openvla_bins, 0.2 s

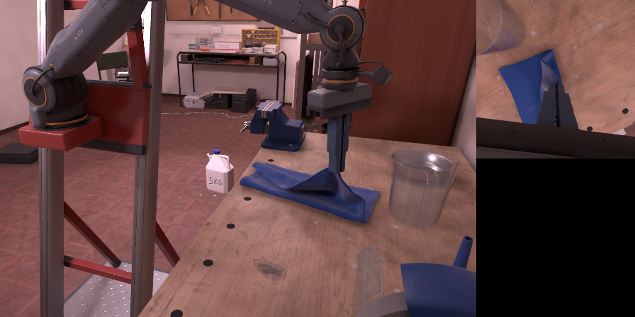R 208 16 716, 7 92 38, -86 25 -45, 3. Camera 1301, -1 -92 -40

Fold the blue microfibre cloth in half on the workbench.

149 123 141 127 129 125 2
